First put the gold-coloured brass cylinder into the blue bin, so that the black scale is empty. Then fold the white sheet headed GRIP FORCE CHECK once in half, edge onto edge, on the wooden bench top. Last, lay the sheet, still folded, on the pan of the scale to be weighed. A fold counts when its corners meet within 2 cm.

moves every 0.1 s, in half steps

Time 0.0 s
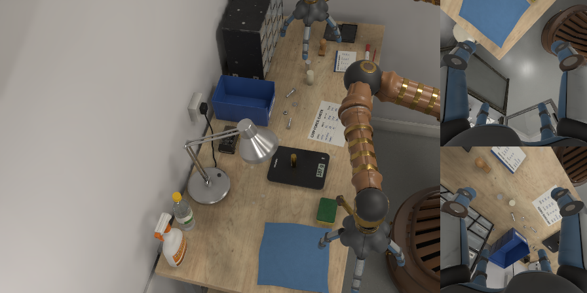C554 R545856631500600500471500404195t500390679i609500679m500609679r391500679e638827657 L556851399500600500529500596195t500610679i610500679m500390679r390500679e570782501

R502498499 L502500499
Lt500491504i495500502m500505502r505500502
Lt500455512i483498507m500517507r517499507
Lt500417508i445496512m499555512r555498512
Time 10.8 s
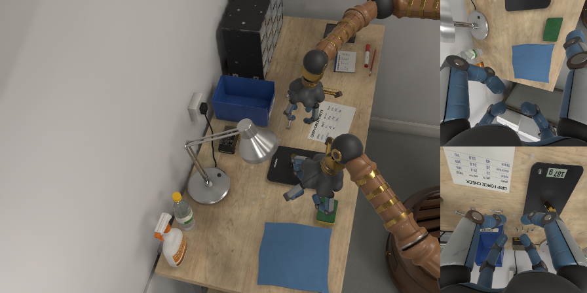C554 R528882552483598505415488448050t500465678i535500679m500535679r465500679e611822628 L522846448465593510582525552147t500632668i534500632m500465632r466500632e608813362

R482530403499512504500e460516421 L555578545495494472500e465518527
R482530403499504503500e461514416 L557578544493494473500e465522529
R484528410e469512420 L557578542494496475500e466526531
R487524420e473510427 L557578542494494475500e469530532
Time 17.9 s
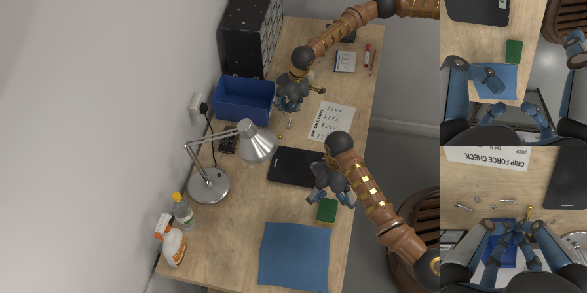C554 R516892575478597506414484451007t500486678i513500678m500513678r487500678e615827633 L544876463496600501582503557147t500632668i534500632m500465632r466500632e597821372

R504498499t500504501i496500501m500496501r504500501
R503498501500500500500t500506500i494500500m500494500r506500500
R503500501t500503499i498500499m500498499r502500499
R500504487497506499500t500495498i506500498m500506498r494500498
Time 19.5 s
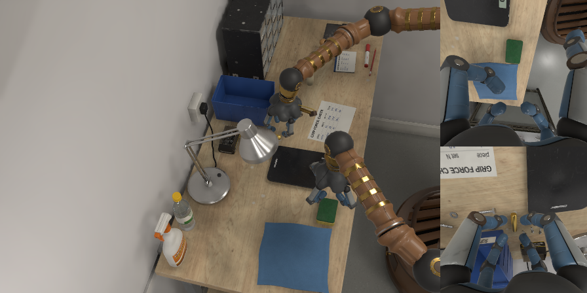C554 R510905560485599505407488465045t500467679i533500679m500532679r467500679e607832616 L544876463496600501582503557147t500632668i534500632m500465632r466500632e596821372

R497514503
R491536505
R487548505
R489546506
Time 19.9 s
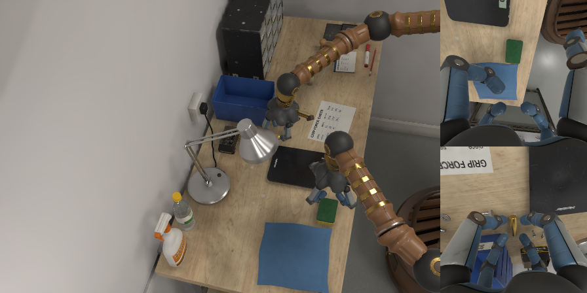C554 R507914561486599505407488466045t500467679i533500679m500532679r467500679e606835613 L544876463496600501582503557147t500632668i534500632m500465632r466500632e596821372

R493540504
R497530503e496508482
R497524503
R499522503
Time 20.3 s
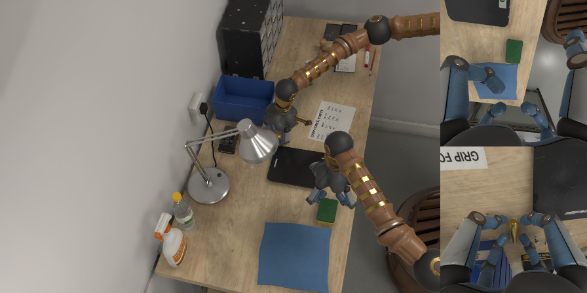C554 R505921562485599505407488466045t500467679i533500679m500532679r467500679e606838611 L544876463496600501582503557147t500632668i534500632m500465632r466500632e596821372

R501516502
hold
hold
Rt500504500i497500500m500496500r504500500
Rt500505500i496500500m500495500r505500500
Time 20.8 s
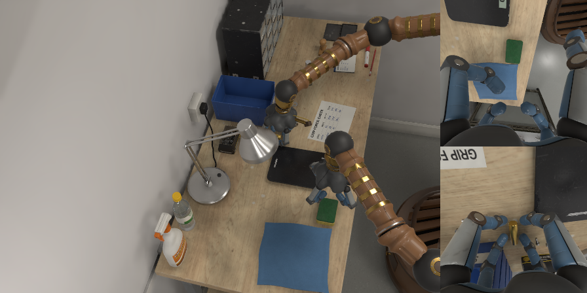C554 R505922562485599505407488465044t500469679i532500679m500532679r468500679e606839610 L544876463496600501582503557147t500632668i534500632m500465632r466500632e596821372

Rt500505500i496500500m500495500r505500500
Rt500504500i496500500m500494500r506500500
Rt500504500i496500500m500494500r506500500
Rt500499500i495500500m500494499r506500499
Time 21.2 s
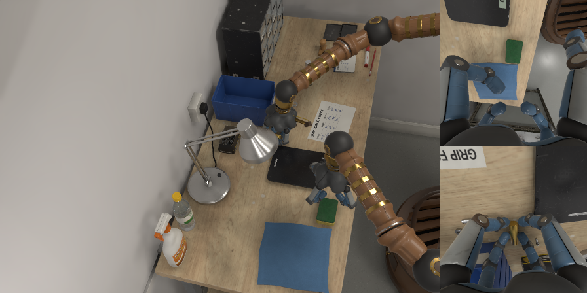C554 R505922562485599505407488465032t500474679i527500679m500525680r475500679e606839610 L544876463496600501582503557147t500632668i534500632m500465632r466500632e596821372

Ri495500500m500499499r506500499
Ri495500500r503500500
Rt500501500i499500499m500497499r502501499
Rt500509496i488500493m500486493r513501493
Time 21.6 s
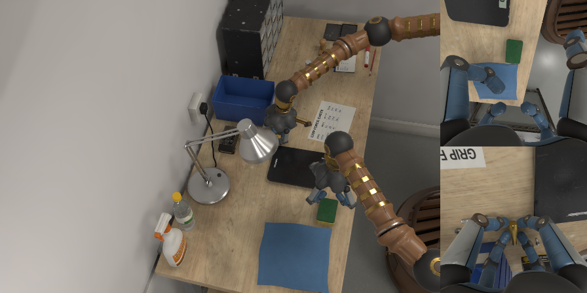C554 R505922562485599505407488466031t500474678i524500679m500524679r477499679e606839610 L544876463496600501582503557147t500632668i534500632m500465632r466500632e596821372

Rt500516492i478500487m500476487r523501486
Rt500519490i473499484m499473484r528501482
Rt500518490i478496487m495477486r525502484
Ri481493489m491480488r523505486
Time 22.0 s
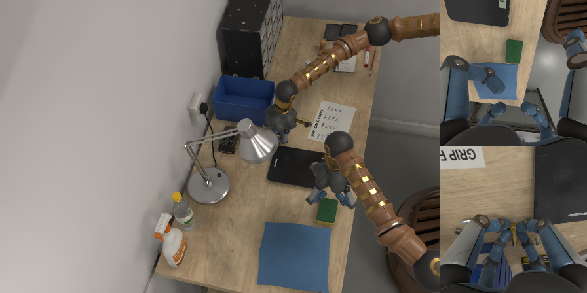C554 R505922562485599505407488465019t500478677i517504675m505517676r483495676e606839610 L544876463496600501582503557147t500632668i534500632m500465632r466500632e596821372

Rt500515491i483492489r521507486
Rt500510495i490490495m490488494r514508492
Rm489488493
Rt500510494i490489494r515509491
Ri490488494m488488493
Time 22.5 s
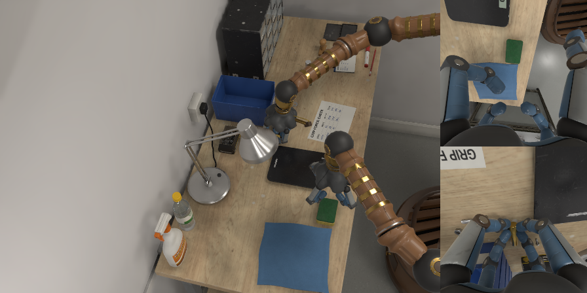C554 R505922562485599505407488465020t500478677i517504676m505517676r483496677e606839610 L544876463496600501582503557147t500632668i534500632m500465632r466500632e596821372

R505478502
R511450501i490486494m487488493r516511490
R516428505t500511494i489488493m487485491r519510488
R522420514t500513493i486488491m486482488r522510485e502466531
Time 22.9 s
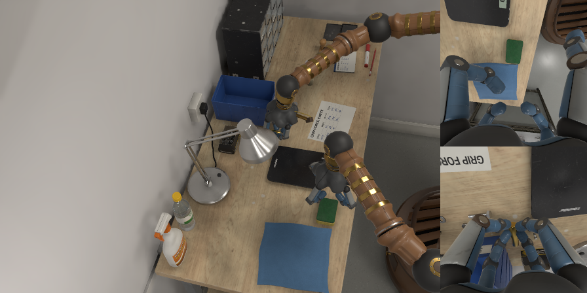C554 R507914562485599505407487465019t500479676i516502675m505518677r482498677e607836614 L544876463496600501582502557147t500632668i534500632m500465632r466500632e596821372

R524428534501496504500t500515492i484488490m486479487r526509483e512468547
R526446557506492511500m485479486r527509482e526480563
R527464573506488513500m484478486e536490570
R527476580506486513500i488491492m482479485r526507483e543496570
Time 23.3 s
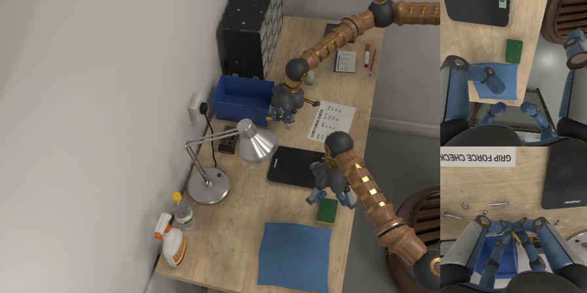C554 R512902573478597507410482460013t500483674i512496673m507516676r480503678e613831629 L544876463496600501582502557147t500632668i534500632m500465632r466500632e596821372

R513482582506486513500t501509494i491496494m480480485r527503482e539496559
R495488580506488513500t500508495i486505491m499485490r519495488e529496543
R468492566505492509500m500487492e506492513
R450494545t500492506i509504507m499511508r493498506
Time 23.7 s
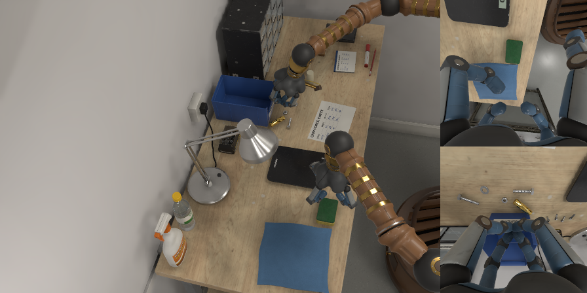C554 R510899589469595509416477451002t500486673i510496672m502507671r490499673e620830639 L544876463496600501582503557147t500632668i534500632m500465632r466500632e597821372

R465496520t500493506i507504507m498509508r494501506
Rt500496505i505503505m498506506r496501505
Rt500502502i499501502m500500503r502500502
R505498502t500505500i496500500m500496500r504500500
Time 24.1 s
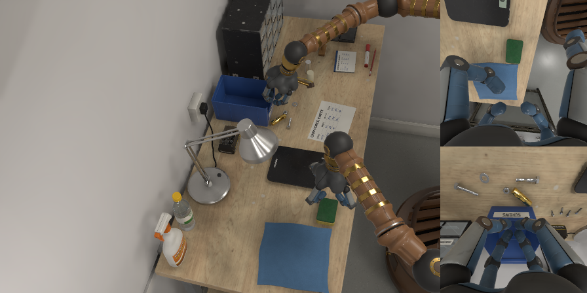C554 R505898592469595509416477451015t500480679i517500679m500515679r485500679e619829637 L544876463496600501582502557147t500632668i534500632m500465632r466500632e596821372

Rt500506500i495500500m500495500r506500500
Rt500506500i495500500m500494500r506500500
R503498501t500505500i495500500m500495500r506500500
R504498501501500502500t500499500i502500500m500502499r497500499
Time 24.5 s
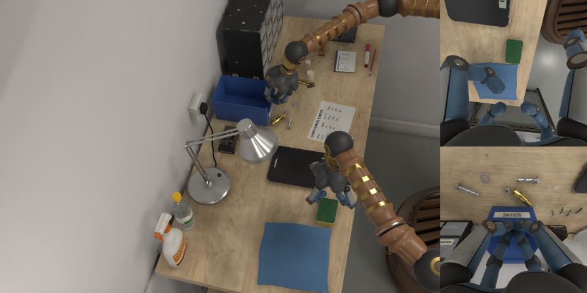C554 R505898592469594509416477451006t500487680i513500680m500512681r489500681e619829637 L544876463496600501582503557147t500632668i534500632m500465632r466500632e597821372

R510504492502494512500t500494499i507500499m500508498r491500498
R518514483504488524500t500494499
R523516480506486530500
R523516480506486530500
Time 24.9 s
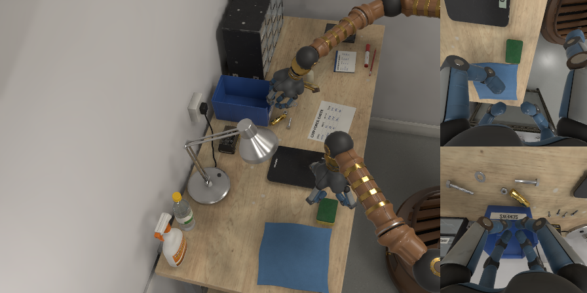C554 R507901589454588509424467444019t500481679i519500679m500519678r481500679e625834643 L544876463496600501582502557147t500632668i534500632m500465632r466500632e597821372

R516522480505486528500
R511528482505486526500e530536513
R504538486503492516500e517530501
R496548493e502528487
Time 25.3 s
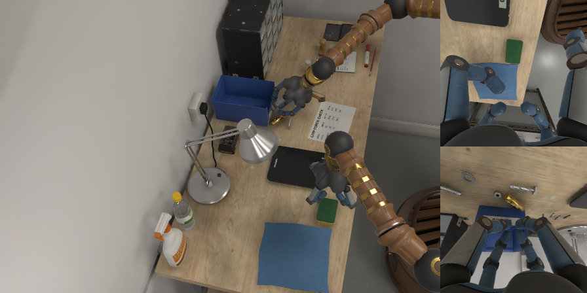C554 R508907585439579508436457436020t500480679i519500679m500520679r480500679e632842646 L544876463496600501582503557147t500632668i534500632m500465632r466500632e597821372

R493546498
R496536501
R501526502
R501522502
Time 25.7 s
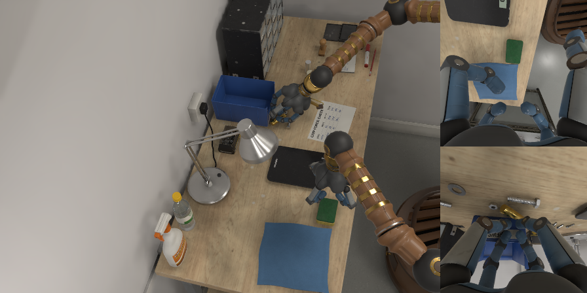C554 R507916585439579508436457436020t500480679i519500679m500520679r480500679e632846643 L544876463496600501582503557147t500632668i534500632m500465632r466500632e596821372

R503512501
R503504501
hold
Ri502499500
R502502499
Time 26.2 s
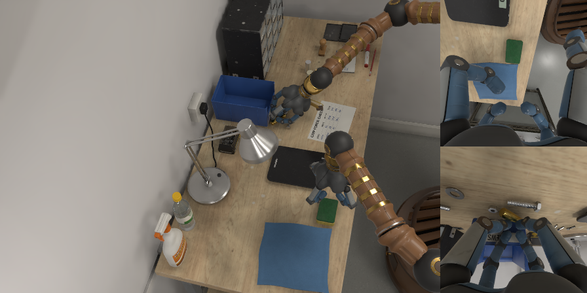C554 R507917585439579508436457436019t500481678i519501678m500520679r480500679e632847643 L544876463496600501582503557147t500632668i534500632m500465632r466500632e596821372

R500502487
R497502473t500499501i502499501
R495502468t500498501i502499502
R495502466e479500475
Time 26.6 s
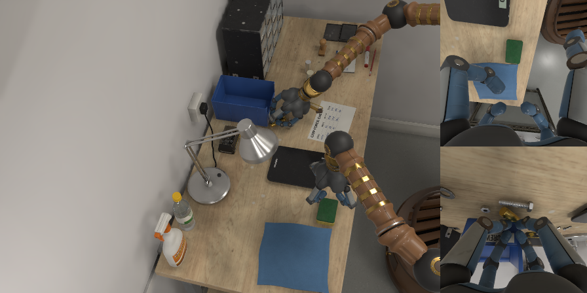C554 R506918580439579508436457436020t500481679i520500678m500520679r480500679e629848640 L544876463496600501582503557147t500632668i534500632m500465632r466500632e596821372

R494502464i502499501e479498475
R492502465e479500475
R493500467498500501500i499500500
R495498468i499500500
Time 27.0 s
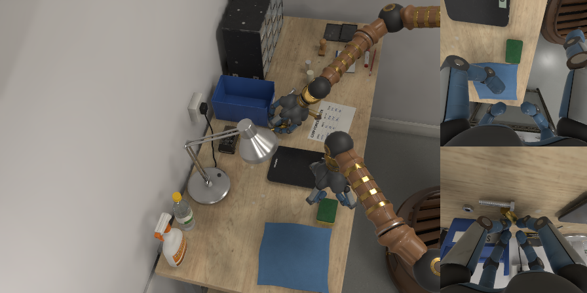C554 R504918573439579508436457436021t500480679i521500679m500520679r480500679e625848635 L544876463496600501582503557147t500632668i534500632m500465632r466500632e596822372

R497498467
R499498466i499500499
R499498466i499500499
R500498470t500501500
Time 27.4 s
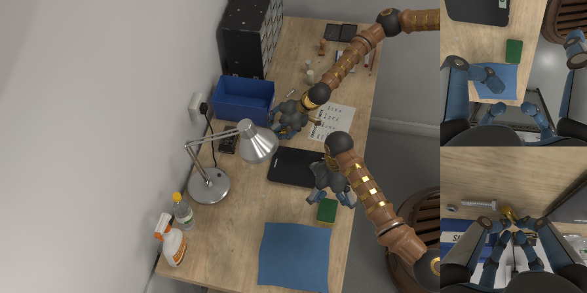C554 R503918566439579508436457437021t500480679i521500679m500520679r480500679e622849630 L544876463496600501582503557147t500632668i534500632m500465632r466500632e596821372

R501498483
hold
hold
Ri499500500
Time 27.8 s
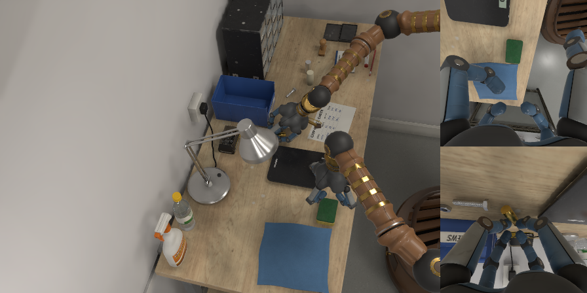C554 R502918563439579507436456437020t500480679i520500679m500520679r480500679e621849629 L544876463496600501582503557147t500632668i534500632m500465632r466500632e596821372

hold
R503500501
Rt500500499
hold
Ri499499499
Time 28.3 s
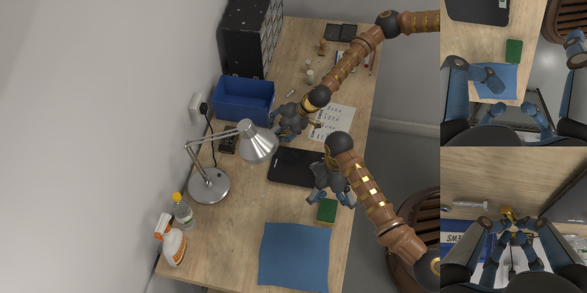C554 R502918563439579507436456437020t500480678i520501679m500520679r480500679e621849629 L544876463496600501582503557147t500632668i534500632m500465632r466500632e596821372

hold
Ri499498499
R504488501t500493500i505498500m500506500r494500500e496490499
R508466499t500486500i512498500m500511500r489500500e493480504
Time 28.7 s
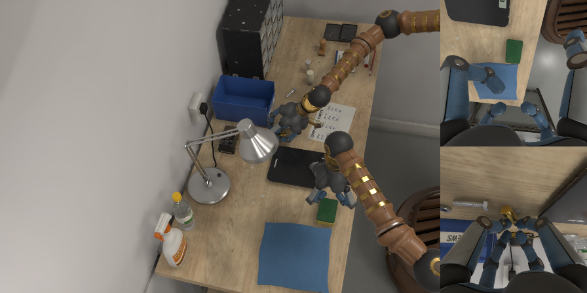C554 R503917563439579507436456437022t500479678i521500678m500521678r479500679e621848629 L544876463496600501582503557147t500632668i534500632m500465632r466500632e596821372

R510458499497508497500i512500500m500511500r489500500e489480499
R508474499492520490500t500494500
R504490499489526487500t500500501i503501501
R501494497487530487500
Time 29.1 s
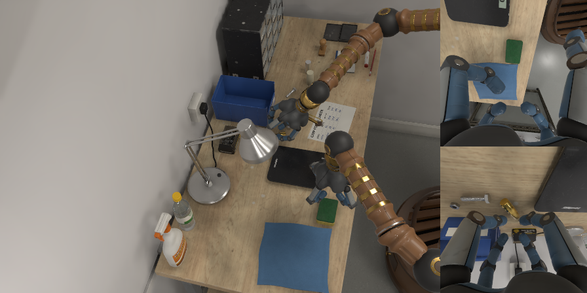C554 R504912562445583510426457447044t500467679i532500679m500531678r469500679e618846627 L544876463496600501582503557147t500632668i534500632m500465632r466500632e596821372

R502494499489530487500
R504494499489530485500
R504492501489530485500
R504492501489530487500
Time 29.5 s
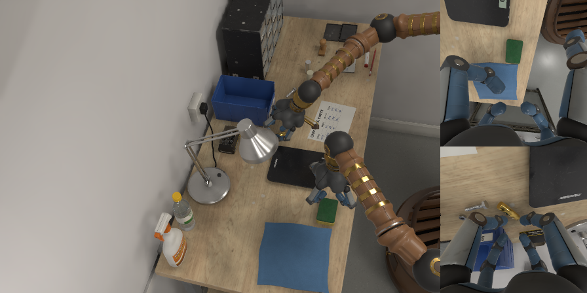C554 R504911562457589514412463470044t500468679i532500679m500532678r468500679e614846620 L544876463496600501582503557147t500632668i534500632m500465632r466500632e596821372

R503494501489530487500e479488469
R502494499487530487500
R502492499487528487500
R504494501489528487500
